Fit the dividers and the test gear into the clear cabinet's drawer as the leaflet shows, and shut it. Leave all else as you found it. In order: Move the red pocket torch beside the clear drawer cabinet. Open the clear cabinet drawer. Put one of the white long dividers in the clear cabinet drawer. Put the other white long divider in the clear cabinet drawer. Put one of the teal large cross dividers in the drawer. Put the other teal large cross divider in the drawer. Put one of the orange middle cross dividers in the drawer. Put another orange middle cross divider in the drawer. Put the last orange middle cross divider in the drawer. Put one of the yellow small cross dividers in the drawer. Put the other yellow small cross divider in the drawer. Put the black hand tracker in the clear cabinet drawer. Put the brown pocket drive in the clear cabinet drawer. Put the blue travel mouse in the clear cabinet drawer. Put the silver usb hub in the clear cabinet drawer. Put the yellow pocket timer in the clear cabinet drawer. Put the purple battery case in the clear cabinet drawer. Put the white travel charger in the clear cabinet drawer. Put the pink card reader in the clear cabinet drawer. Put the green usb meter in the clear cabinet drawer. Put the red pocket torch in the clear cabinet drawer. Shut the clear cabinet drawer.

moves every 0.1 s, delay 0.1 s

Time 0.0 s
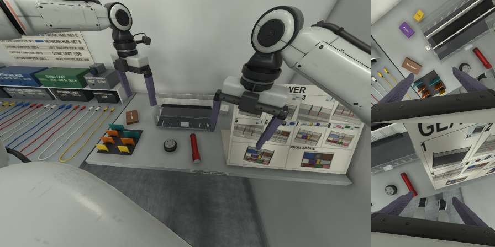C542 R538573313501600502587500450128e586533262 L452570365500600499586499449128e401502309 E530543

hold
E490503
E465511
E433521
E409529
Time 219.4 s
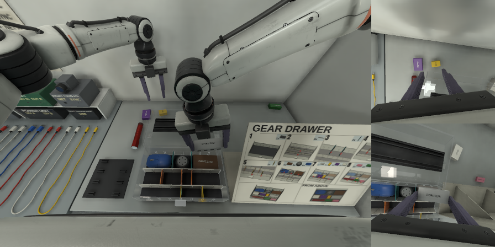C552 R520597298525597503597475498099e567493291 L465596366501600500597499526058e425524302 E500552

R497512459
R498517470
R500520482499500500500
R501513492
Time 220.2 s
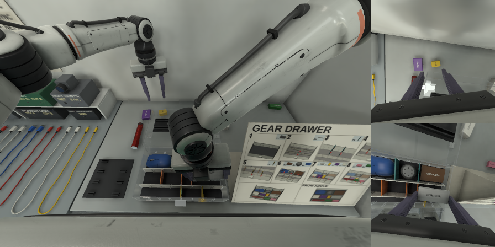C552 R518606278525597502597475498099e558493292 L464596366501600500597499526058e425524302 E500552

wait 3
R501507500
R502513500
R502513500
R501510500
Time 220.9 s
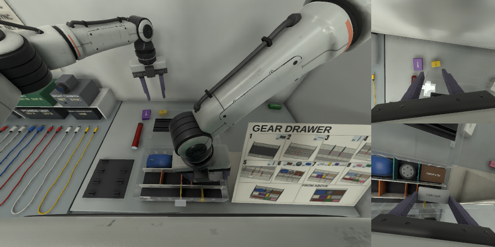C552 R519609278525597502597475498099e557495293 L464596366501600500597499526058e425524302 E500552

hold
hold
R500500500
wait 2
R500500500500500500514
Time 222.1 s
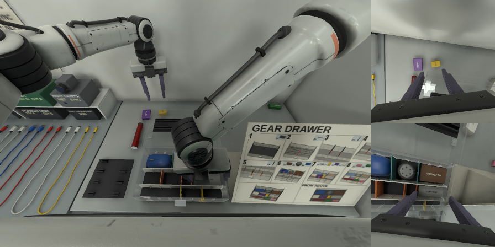C552 R519612278525597502597475498105e556496294 L464596366501600500597499526058e425524302 E500552

hold
hold
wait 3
R499492501
R498485501
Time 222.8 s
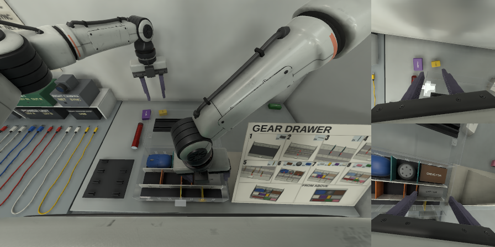C552 R519612278525597502597475498105e556497294 L464596366501600500597499526058e425524302 E500552

R497483501
R497483502500499500500
R497483506499496503500
R497483511498492506500e524493495
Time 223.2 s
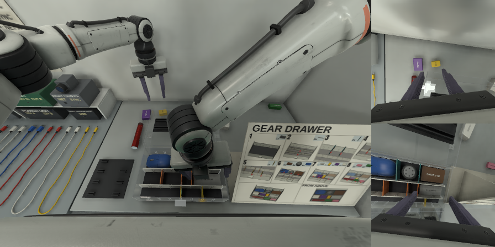C552 R518604279524597502597476500105e559493292 L464596366501600500597499526058e425524302 E500552

R498484513498491507500
R499487513498490507493
R500491515498487505500
R501494516498485502500
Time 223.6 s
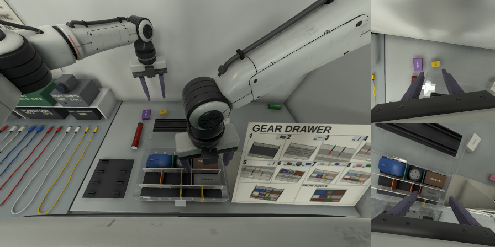C552 R517597285514599502598486515105e570492290 L464596366501600500597499526058e425524302 E500552

R502497517499484501500
R502499517499484501493
R503500517499484501500
R503500517499484502493
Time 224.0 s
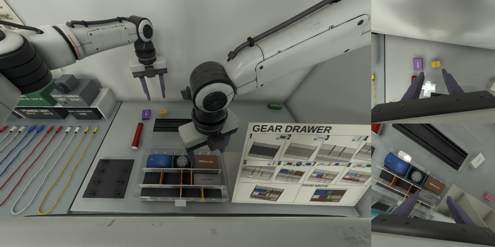C552 R518596293511599502591489539091e576495291 L464596366501600500597499526058e425524302 E500552

R503500517500484502500
R503500516500484501493e508504500
R502499516499484501500
R502499517499484501493
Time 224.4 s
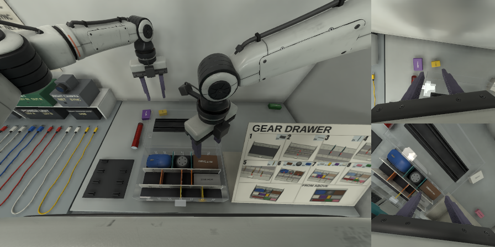C552 R519596300507600504579492561077e581498291 L464596366501600500597499526058e425524302 E500552

R503500517499484502500
R503500517499484502493
R503499517500484501500
R503500516499484501495
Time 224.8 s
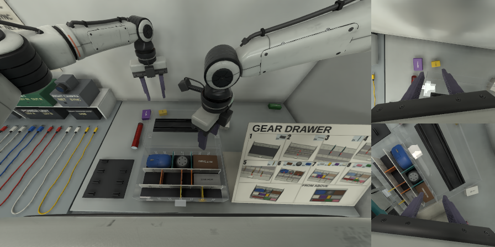C552 R520596308504600503562495579063e585502292 L464596366501600500597499526058e425524302 E500552

R503500516499484502500e505505500
R503500517499484502500
R502500517499484502500
R502500517499484501500
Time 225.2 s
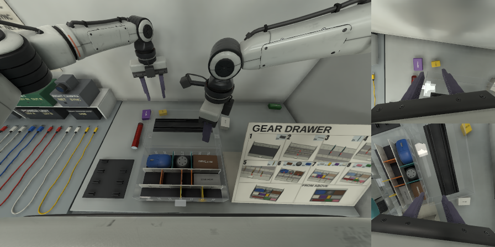C552 R521596314501600502543498590058e588505292 L464596366501600500597499526058e425524302 E500552

R504500516500484501500
R505500515500484502500
R507500514500483501500
R510501513500483500500
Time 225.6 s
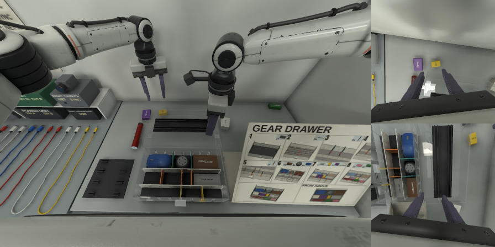C552 R523596322498600500516500599058e590509293 L464596366501600500597499526058e425524302 E500552

R511502513500483500500
R512503512500482500500e505503498
R513503512500482500500
R513502512501483500500
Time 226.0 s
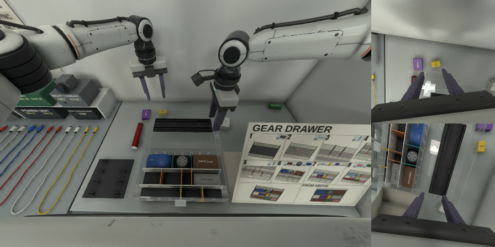C552 R528596327498600500489500599058e592511292 L464596366501600500597499526058e425524302 E500552

R512503511501483500500
R512503512500483500500
R513502512500482500500
R513502512500482500500
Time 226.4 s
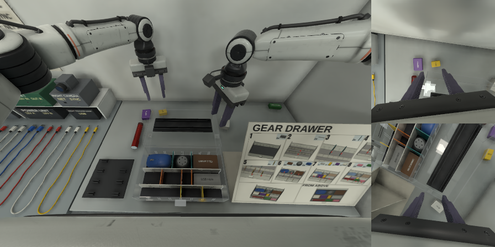C552 R534597333498600499463500593058e595514292 L464596366501600500597499526058e425524302 E500552

R512502511500483500500
R512502512501483500500e503501499
R512503512501482500500
R512502512500482500500
